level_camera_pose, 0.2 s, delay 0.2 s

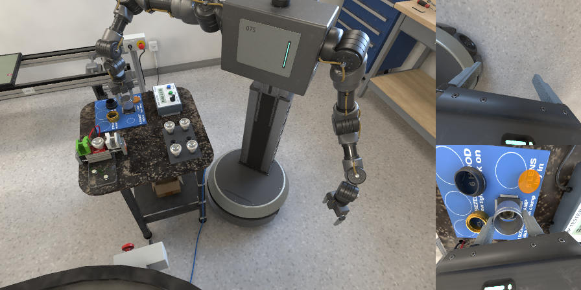R -453 900 1039, 0 100 0, 82 0 57, 57. L 588 1212 579, 0 100 0, 20 0 -98, 110. Base. Camera 1730, 2 77 64, 100 -2 0
R387725510500600500582500557057 L647803395500600500520500402110 B500500500

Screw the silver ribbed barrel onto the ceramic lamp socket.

R387726510500600500582500557047
